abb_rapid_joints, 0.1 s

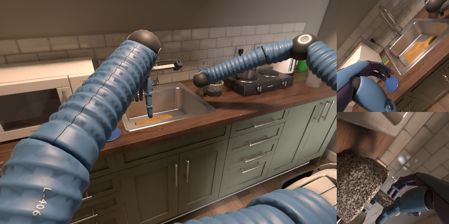R joints 124 6 -129 79 -137 95 -150, 931 -110 312, 17 -98 -9, 98 18 0, 55, tips 15 6 144, 24 76 142, 6 76 142, -9 31 71. L joints 24 105 13 125 97 -75 38, 518 477 403, 0 0 -100, -100 0 0, 116, tips 15 27 139, 23 -111 142, 6 -111 142, -11 -112 137. Torso joints 242. Camera -56 623 711, 80 -33 -49, -38 -92 -1
T_ROB_R: MoveAbsJ [124.2,5.7,-129.1,79.0,-136.5,95.4,-149.8], vmax, fine, tool0;
T_ROB_R: g_MoveTo 54.7;
T_ROB_R: Set_thumb [14.8,6.2,143.8];
T_ROB_R: Set_index [23.7,75.6,142.2];
T_ROB_R: Set_middle [6.3,76.2,142.3];
T_ROB_R: Set_ring [-8.6,31.5,70.5];
T_ROB_L: MoveAbsJ [24.4,105.1,13.0,124.9,97.0,-75.2,38.3], vmax, fine, tool0;
T_ROB_L: g_MoveTo 116.2;
T_ROB_L: Set_thumb [15.1,26.8,138.8];
T_ROB_L: Set_index [23.0,-110.9,142.2];
T_ROB_L: Set_middle [6.0,-110.8,142.1];
T_ROB_L: Set_ring [-10.5,-111.5,137.5];
Set_torso [241.5];

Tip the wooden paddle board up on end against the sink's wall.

T_ROB_R: MoveAbsJ [124.2,5.6,-129.1,78.9,-136.4,95.4,-150.0], vmax, fine, tool0;
T_ROB_R: g_MoveTo 54.5;
T_ROB_R: Set_thumb [14.4,5.6,143.4];
T_ROB_R: Set_index [23.7,75.4,142.2];
T_ROB_R: Set_middle [6.3,76.8,142.6];
T_ROB_R: Set_ring [-8.6,31.4,70.1];
